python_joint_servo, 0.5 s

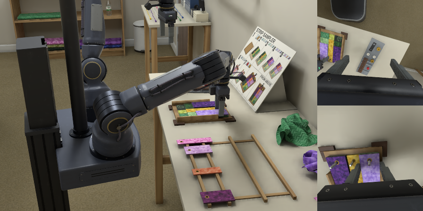R joints -3 68 44 69 -61 76 -114, 547 25 884, 0 0 -100, -18 -98 0, 50. L joints -11 8 -18 84 -17 85 -6, 421 340 1127, 0 0 -100, 0 100 0, 110. Torso joints 508. Base. Camera -131 -1337 1629, 26 86 -43, 95 -30 -1
right.servo_j([-0.057, 1.195, 0.763, 1.203, -1.059, 1.334, -1.984])
right.gripper.move(0.050)
left.servo_j([-0.185, 0.148, -0.311, 1.470, -0.303, 1.491, -0.103])
left.gripper.move(0.110)
torso.move(0.508)
base.move(0.000, 0.000, 0.000)

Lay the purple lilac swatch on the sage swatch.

right.servo_j([-0.057, 1.197, 0.762, 1.199, -1.059, 1.334, -1.986])
right.gripper.move(0.065)
